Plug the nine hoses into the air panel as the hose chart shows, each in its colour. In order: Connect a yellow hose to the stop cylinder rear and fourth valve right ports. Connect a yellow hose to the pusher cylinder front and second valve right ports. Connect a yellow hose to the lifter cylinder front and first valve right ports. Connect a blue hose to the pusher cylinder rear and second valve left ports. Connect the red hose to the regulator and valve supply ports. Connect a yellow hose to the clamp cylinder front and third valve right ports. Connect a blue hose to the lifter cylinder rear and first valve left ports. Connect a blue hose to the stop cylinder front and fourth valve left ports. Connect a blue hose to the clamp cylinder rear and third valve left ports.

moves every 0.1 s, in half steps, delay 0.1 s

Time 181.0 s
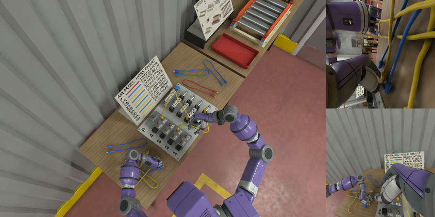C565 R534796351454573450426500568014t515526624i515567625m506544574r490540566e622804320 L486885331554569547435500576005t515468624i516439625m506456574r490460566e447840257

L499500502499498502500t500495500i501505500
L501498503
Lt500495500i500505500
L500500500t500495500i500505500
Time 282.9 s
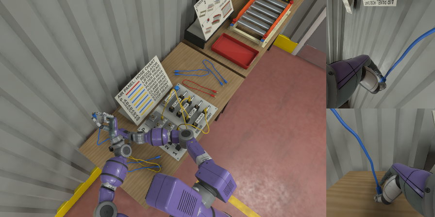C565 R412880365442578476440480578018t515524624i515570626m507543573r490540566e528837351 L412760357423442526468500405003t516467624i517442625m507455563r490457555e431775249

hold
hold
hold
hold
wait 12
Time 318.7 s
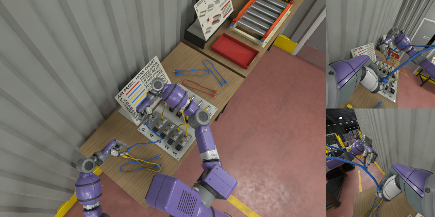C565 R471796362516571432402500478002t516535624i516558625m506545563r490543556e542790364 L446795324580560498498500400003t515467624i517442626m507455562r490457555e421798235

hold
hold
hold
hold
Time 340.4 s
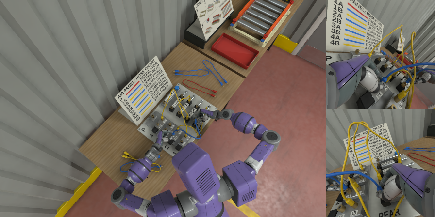C565 R548865392436564458451508587001t513535624i516558625m506545563r490543556e642814340 L508867370586540533537498407002t516466624i516443625m507454563r490457555e435844268

R500506500t506527488i505473487 L500506500i506531483
R500510500t506528488i505472486 L500510500t502470486i506530484
R500514500 L500514500
R500516500 L499514502t501471487i505529485
L499514502
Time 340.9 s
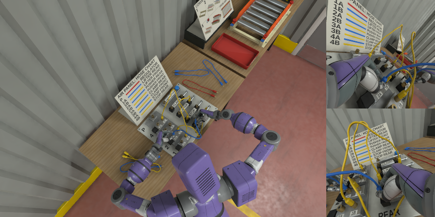C565 R549865392435564458451508587001t514535624i516558625m506545563r490543556e642814340 L508867369586540533537499407002t516466624i516443625m507454563r490457555e435844268

Rt504529488 Lt501472488i505528485
hold
Lt501473488i505528486
hold
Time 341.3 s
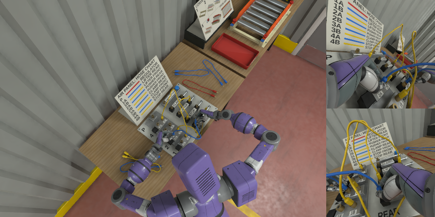C565 R549866392435564458451508587001t514535624i517558625m506545563r490543556e641814340 L508868370586540533537499407002t516466624i517443625m507454563r490457555e435844268

hold
R498504499t502515495i502485494 L500504500t500486495i502515494
R498500499t500500499i500499500 L500500500t500499500i501500500
R500500500t500499500i500501500 Lt500501500i500499500
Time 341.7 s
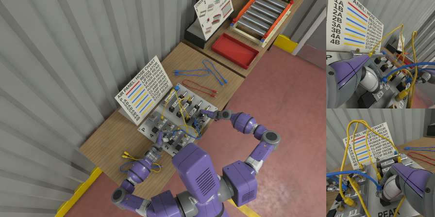C565 R549866392435564458451508587001t514535624i516558625m506545563r490543556e642814340 L508868370586540533537499407003t516466624i516443625m507454563r490457555e435844268

R500500500t500499500i500502500 L500498500t500501500i500499500
R500498500t501499500i500502500 L500496500t500501500i500499500
R500494500499500502500t501498500i500502500 L499494502t500502500i500498500
R500486500503500504500t501496500i499504500m500498503r500499504 L502484501t500504500i500495499m500502503r500502504
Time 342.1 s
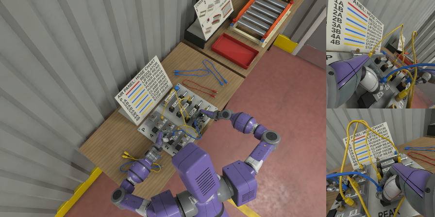C565 R549866392436564458451508587005t513532624i516561626m506545563r490543556e642814340 L508868369585540533537498407006t516469624i516440626m507454563r490457555e435844268

R501480498506500505500t501497500m500498505r500499505 L504476500502500501500t499504500i499495500m500501503r500503506
R501476498510500507500m500499508r500499505 L504470500t499502500m499501506r500502507
R503478499508500506500r500499505 L504472500502500501500t499500500r500501506
R501486498504498504500m500500504r500499505 L502482501m500502505r500500505
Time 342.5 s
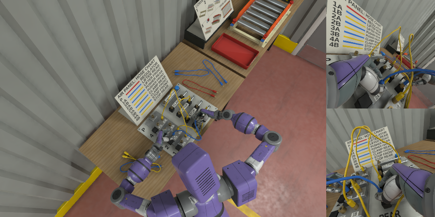C565 R549862391434564461451503587009t514529624i516565626m506543568r490542561e643813338 L508863370585540533537499407012t515472624i515435626m507456566r490459561e434843269

Rm500500502 Lm500501504
R500500500500500500500m500500502 Lm500501504r500500502
Rm500500502
Rm500500502 Lm500500502
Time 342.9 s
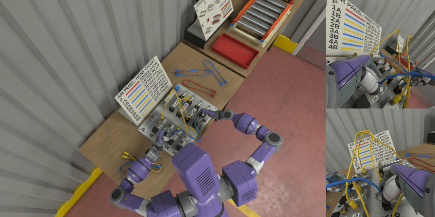C565 R549860391433563462451500587010t514529624i516565626m506543572r490541565e644813338 L509861370585540534537500407011t515472624i515435626m506457572r490459566e434842269

Rt501502501i500496500m500501502 Lt500498500i500504499m500499502
Rt500504501i500494500 Lt500496501i500506500
Rt500504500i500494500 Lt500496500
Rt500506500i500494500 Lt500496500i501505500
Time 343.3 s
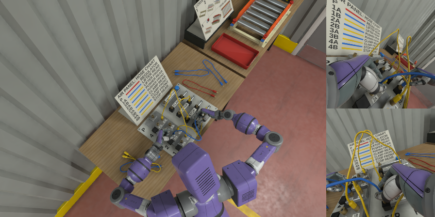C565 R549860391433563462451500587006t515531625i516561626m506544574r490541566e644813338 L509861370585540534537500407007t515470625i515439626m506457574r490459566e434842269

Rt500506500i501494500 Lt500495500i501506500
Rt500505500i501494500 Li501506500
Rt500506500i501493500 Lt500496500i500505500
Rt500507500i501493499 Lt500495500i501505500
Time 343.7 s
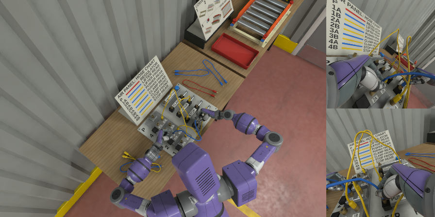C565 R549860391433563462451500587000t515536625i516555626m506544575r490541566e644813338 L509861370585540534537500407000t515465625i516445626m506456574r490459566e434842269

Ri501493498 Lt500494500i501506499
Rt500508499i500496499 Lt500493499i501507498
Rt501515495i502485495m500500498r500500499 Lt500491499i500503499
Rt503525489i505474489m500500497r500500497 Lt500489497i501510497
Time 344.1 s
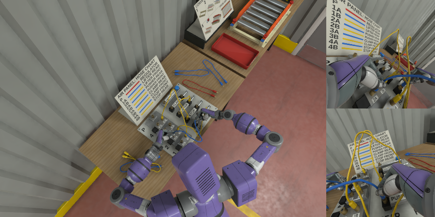C565 R549860391433563462451500587000t515539626i516556627m506544575r490541566e644813338 L508861370585540534537500407000t515463626i516446626m506456574r490459566e434842269

Rt504533484i507466483m500500497 Lt502479492i504521492m500500497r500500497
Rm500500497r500500497 Lt503471486i506532485
Rm500500497r500500497 Lt504468485i507533484m500500497r500500497
Rm500500497 Lm500500497r500500497
